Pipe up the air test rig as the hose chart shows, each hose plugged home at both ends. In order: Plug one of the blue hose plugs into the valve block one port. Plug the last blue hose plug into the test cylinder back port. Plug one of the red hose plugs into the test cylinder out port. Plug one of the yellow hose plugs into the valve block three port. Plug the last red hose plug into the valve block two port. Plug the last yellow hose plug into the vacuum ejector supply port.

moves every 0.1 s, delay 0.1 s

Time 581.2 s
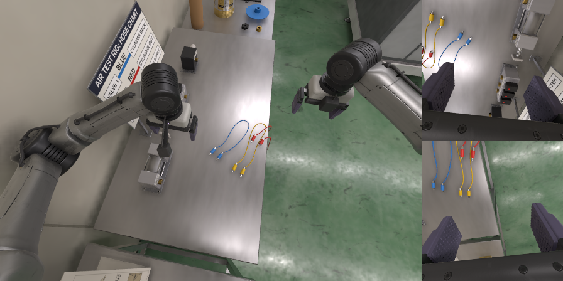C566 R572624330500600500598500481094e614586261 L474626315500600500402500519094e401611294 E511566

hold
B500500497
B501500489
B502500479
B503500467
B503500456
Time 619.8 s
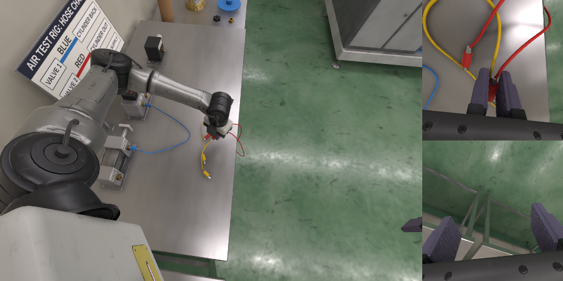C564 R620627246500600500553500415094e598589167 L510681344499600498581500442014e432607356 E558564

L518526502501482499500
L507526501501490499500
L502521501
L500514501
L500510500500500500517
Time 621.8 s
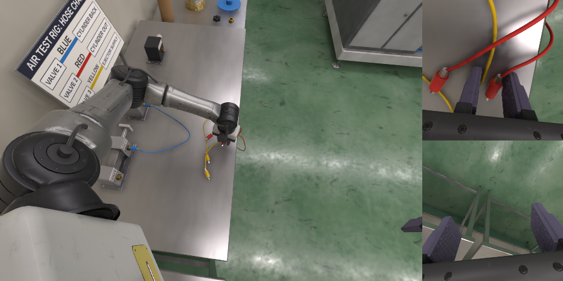C564 R620627246500600500553500415094e598589167 L516695345500600500592500461031e441617352 E558564

hold
hold
hold
hold
hold
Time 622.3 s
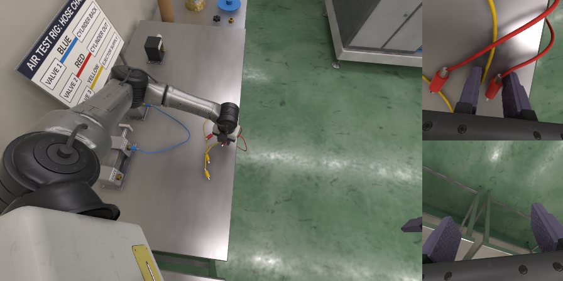C564 R620627246500600500553500415094e598589167 L516695345500600500592500461031e441617352 E558564

hold
hold
hold
hold
hold
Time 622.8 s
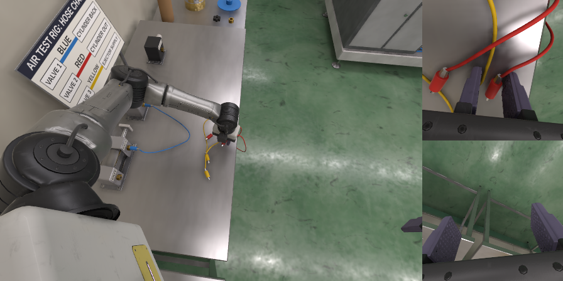C564 R620627246500600500553500415094e598589167 L516695345500600500592500461031e441617352 E558564

hold
hold
hold
hold
hold
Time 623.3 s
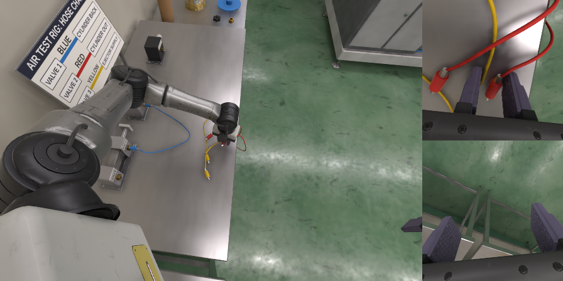C564 R620627246500600500553500415094e598589167 L516695345500600500592500461031e441617352 E558564

hold
hold
hold
hold
hold
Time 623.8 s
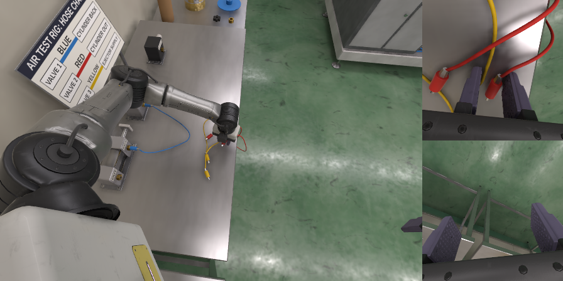C564 R620627246500600500553500415094e598589167 L516695345500600500592500461031e441617352 E558564

hold
hold
hold
hold
hold
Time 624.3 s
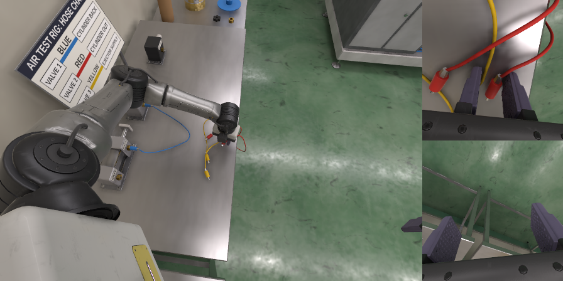C564 R620627246500600500553500415094e598589167 L516695345500600500592500461031e441617352 E558564

hold
hold
hold
L499498500
L500496500500501500500
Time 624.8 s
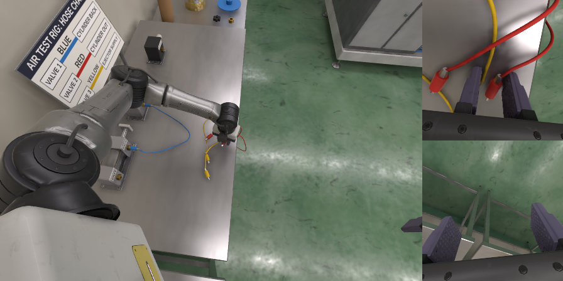C564 R620627246500600500553500415094e598589167 L516695345500600500592500461031e441617352 E558564

L502496500500505500500
L504498499500509500490
L505500499500512500500
L505500499500512500500
L503501499500508500500
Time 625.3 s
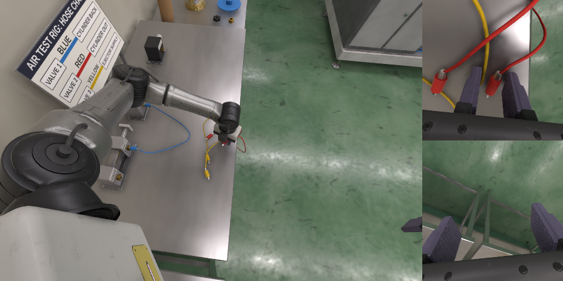C564 R620627246500600500553500415094e598589167 L518693345500600500586500449027e442617352 E558564

L501502500
L500504500
L500504500
L500503500
hold
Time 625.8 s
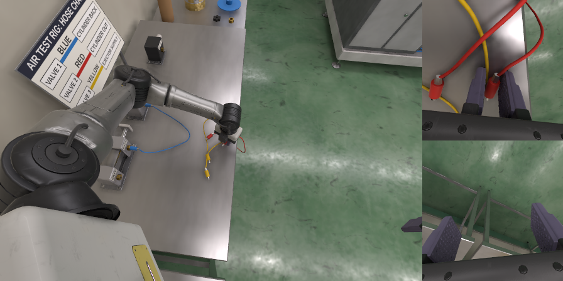C564 R620627246500600500553500415094e598589167 L518695345500600500584500445021e443617352 E558564

L500501500500500500479
hold
hold
hold
hold
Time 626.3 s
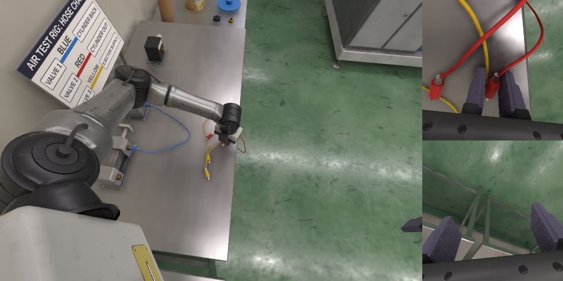C564 R620627246500600500553500415094e598589167 L518695345500600500584500445017e443618352 E558564

hold
hold
hold
hold
hold
